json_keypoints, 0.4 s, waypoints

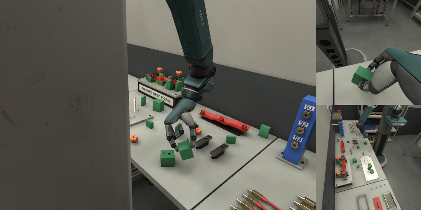R 91 -428 91, -53 5 -85, 56 77 -30, 18, tips 15 24 124, 15 68 125, 7 45 63. Base. Camera -245 -57 445, 71 -56 -42, -61 -79 3
{"arm": {"points": [154.6, -433.7, 192.6, 80.8, -441.9, 96.4, 102.0, -413.1, 85.0], "thumb": [14.8, 23.8, 123.9], "index": [14.8, 67.9, 125.2], "middle": [6.7, 44.8, 62.6]}, "base": [0.0, 0.0, 0.000]}

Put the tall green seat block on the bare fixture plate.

{"arm": {"points": [174.0, -437.9, 198.8, 94.6, -438.3, 108.1, 109.9, -425.6, 97.5], "thumb": [16.3, 42.6, 119.0], "index": [17.6, 49.6, 120.0], "middle": [6.7, 44.8, 62.5]}}
